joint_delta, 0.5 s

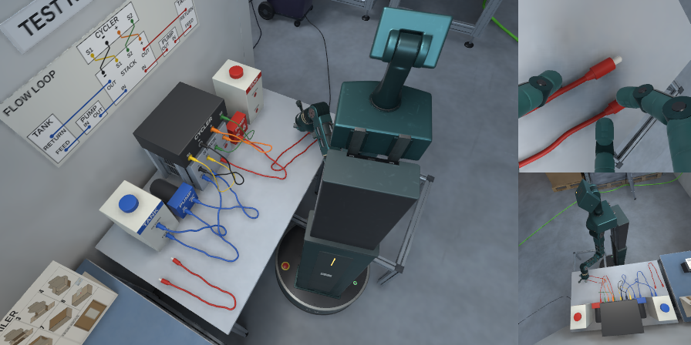R joints -32 2 119 15 -91 117, 411 178 881, 36 -20 -91, 0 -98 21, 48, tips 0 -53 154, 19 11 152, -19 11 152. Torso joints 705. Base. Camera -508 115 2055, 47 18 -86, 25 -97 -6

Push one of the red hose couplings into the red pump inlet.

R576612415641397504494t500512498i501501500m499500500 B500500500
